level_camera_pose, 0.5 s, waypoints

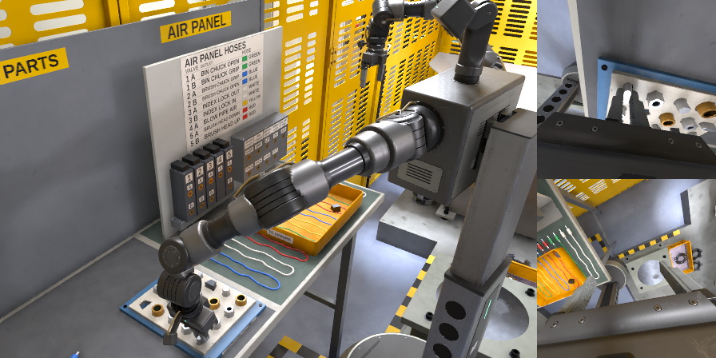R 427 569 1791, 0 100 0, 70 0 71, 110. L -147 892 775, 15 97 22, -83 0 56, 12. Base. Camera 936, 1 50 87, 100 -2 0
R607642698500600500570500571110 L463723444515597522417500556012 B500500500

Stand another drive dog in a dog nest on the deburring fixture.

L463724444515597522417500556027
